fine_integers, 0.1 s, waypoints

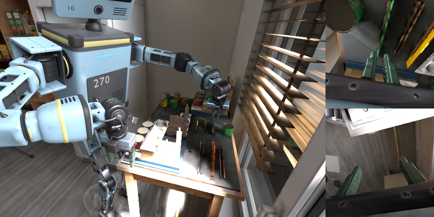R 378 -246 108, 0 1 -100, 97 25 0, 77. L 580 325 74, -7 29 -95, -97 -25 0, 14. Base. Camera 720 -542 551, -44 77 -46, 86 51 2
37808,-24628,10809,-19206,-24797,-63,7678,58008,32535,7383,-23162,17986,3551,1426,0,0,0

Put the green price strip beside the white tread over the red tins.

37803,-24551,10793,-19214,-24788,-62,7678,58145,32567,3929,-23156,17986,3546,1425,8,-21,2
